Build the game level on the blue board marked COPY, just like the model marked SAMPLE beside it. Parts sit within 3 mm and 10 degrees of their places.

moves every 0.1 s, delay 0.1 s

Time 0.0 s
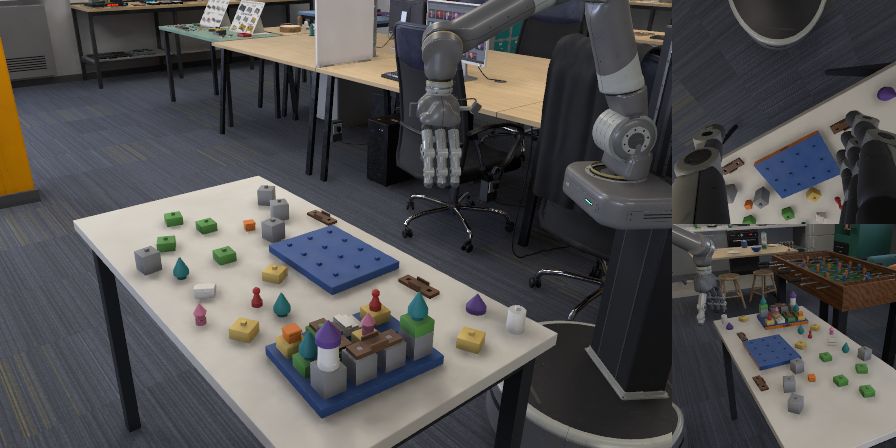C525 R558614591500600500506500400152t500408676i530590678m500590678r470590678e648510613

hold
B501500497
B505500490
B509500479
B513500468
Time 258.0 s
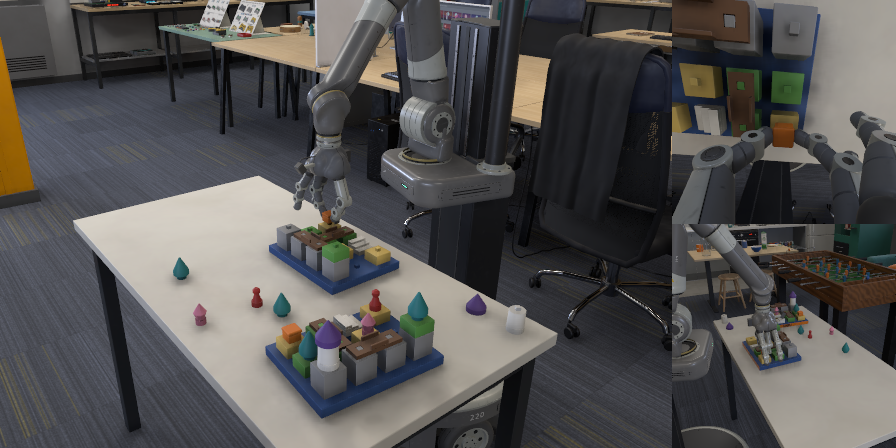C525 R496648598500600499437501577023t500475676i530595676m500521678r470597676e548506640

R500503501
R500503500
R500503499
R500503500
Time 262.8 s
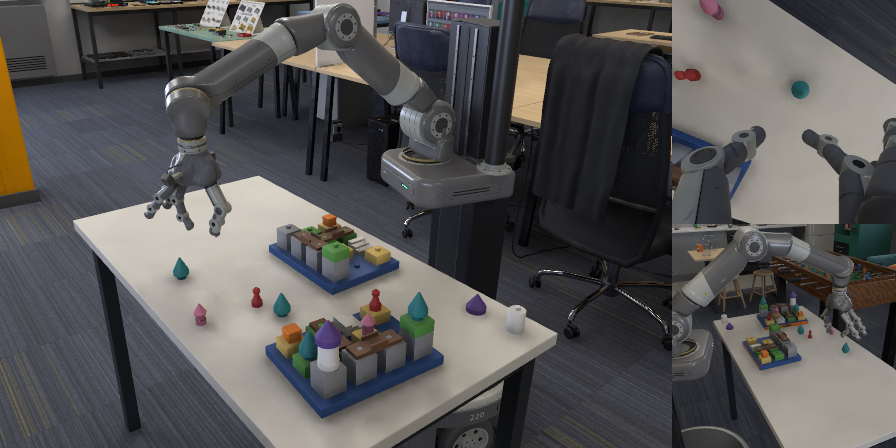C525 R422637557501600500411501545049t500463676i530624657m500535678r470625657e497539612

R477517487500496501500
R487523492500497501500
R494524497
R498521499
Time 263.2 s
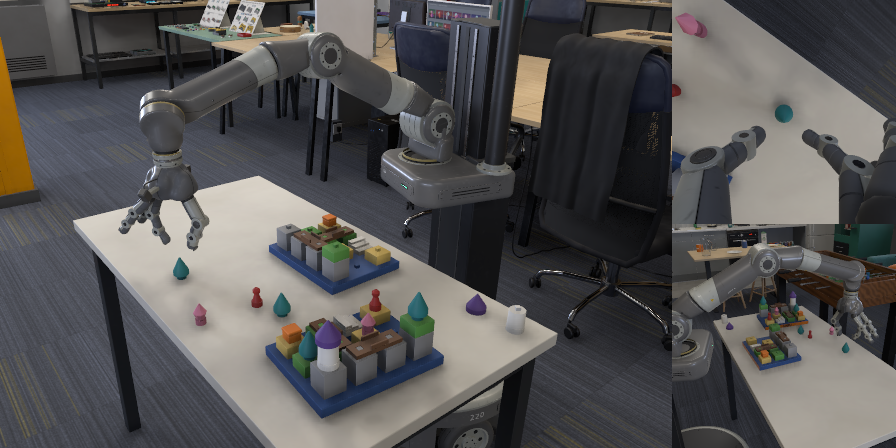C525 R411644551501600500408500539049t500463676i530624657m500535678r470625657e489553606

R500518500
R500514500
R501510500499500500500
R501506500
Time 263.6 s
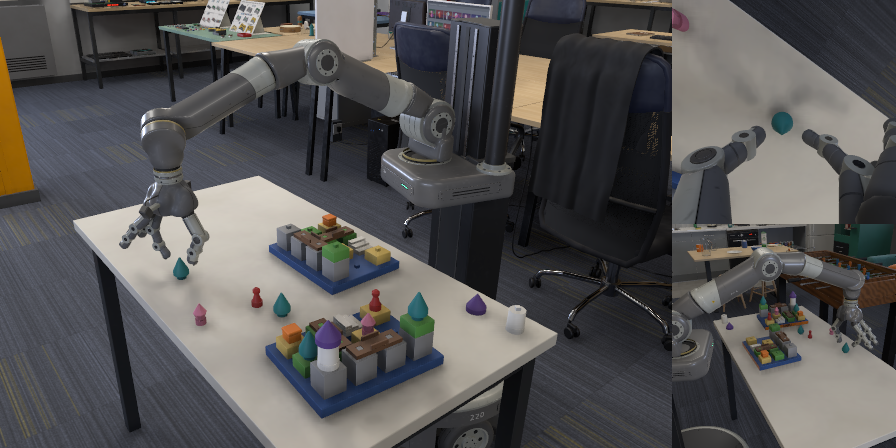C525 R411652551500600500408500539049t500463676i530624657m500535678r470625657e488556606

hold
hold
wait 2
R500501500
R500503499
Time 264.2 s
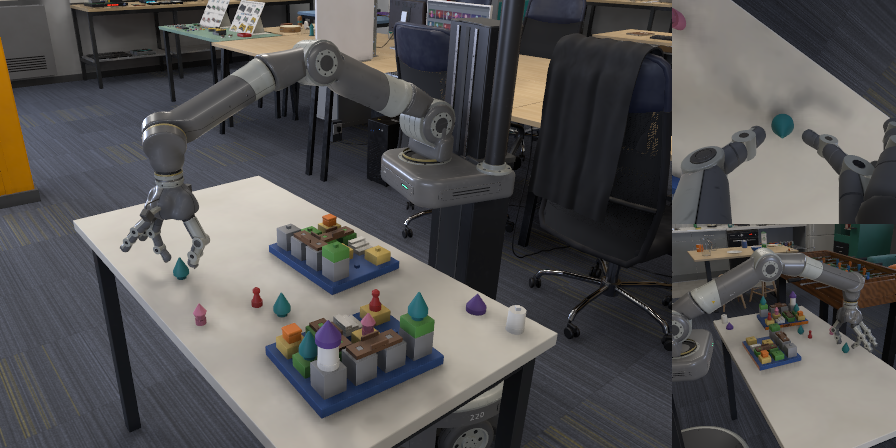C525 R411654551500600499408501539049t500463676i530624657m500535678r470625657e487556606

R500505499
R500505499
R500505500
R500505500
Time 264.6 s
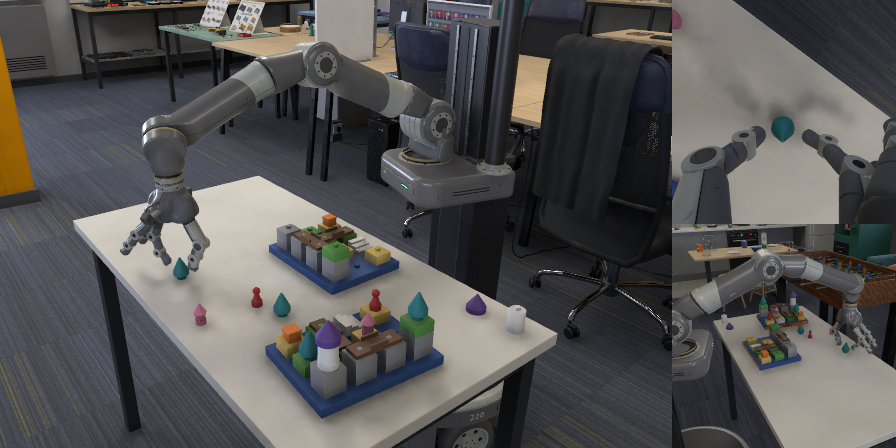C525 R411656551500600499408501539049t500463676i530624657m500535678r470625657e487557606

R500505500
R500505499
R500505499
R500505500
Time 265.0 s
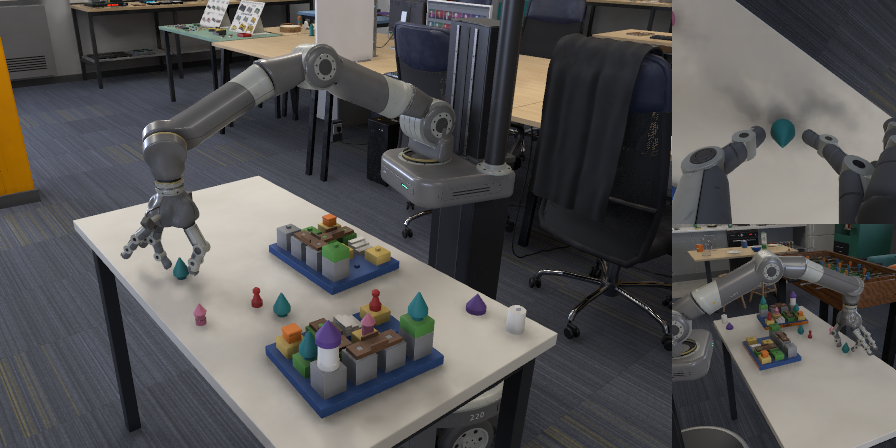C525 R411659551500600499408501539049t500463676i530624657m500535678r470625657e487559605

R500506500
R500506500
R500504500
hold
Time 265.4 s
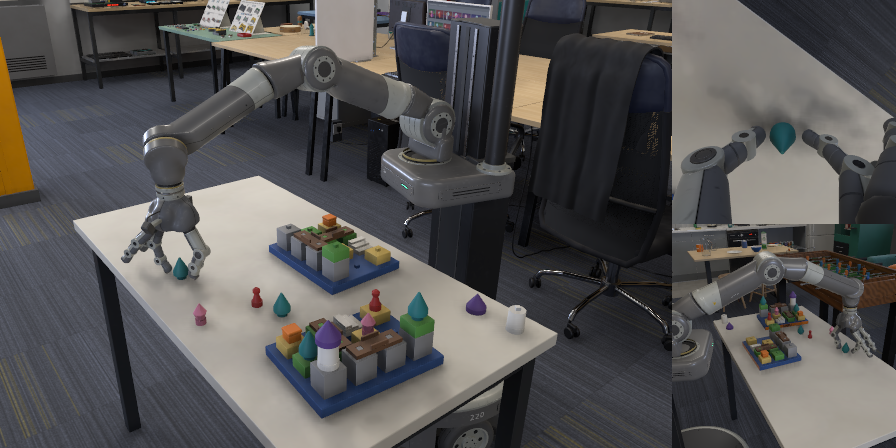C525 R411661551500600499408501539049t500463676i530624657m500535678r470625657e486560605

hold
R500500500t500504500m500496500
Rt500505500m500495500
Rt500505500m500495500
Rt500505500m500495500
